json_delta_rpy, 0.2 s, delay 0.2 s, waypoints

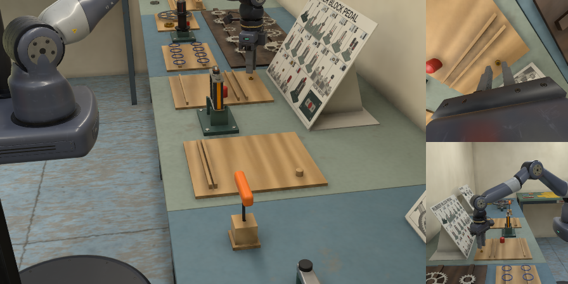R 630 281 897, 0 0 -100, 47 88 0, 23. Base. Camera 295 -1205 1456, 13 87 -47, 99 -15 -2

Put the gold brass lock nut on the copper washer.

{"arm": {"position": {"x": 0.9, "y": 2.0, "z": -12.2}, "rotation": {"roll": 0.0, "pitch": -0.2, "yaw": 0.0}}, "base": {"forward": 0.1, "left": 0.0, "turn_left": 0.0}}
